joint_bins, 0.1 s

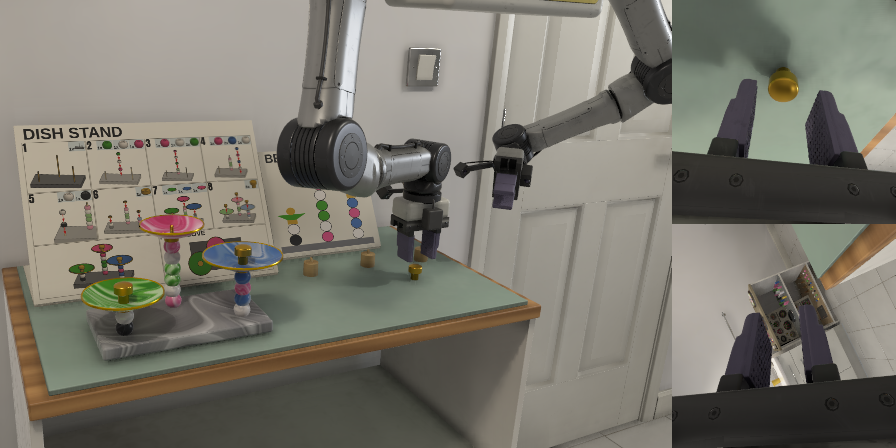R joints 3 52 -59 106 100 -71 -22, 128 -188 970, -64 63 -44, 31 -31 -90, 26. L joints -15 15 -60 106 -6 -86 62, 111 21 884, 0 0 -100, 0 -100 0, 42. Torso joints 774. Base. Camera -898 745 1304, 84 -46 -29, -46 -88 5

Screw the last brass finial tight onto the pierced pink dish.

128 128 128 128 128 128 128 69 130 128 126 122 129 133 130 113 128 128 128 128
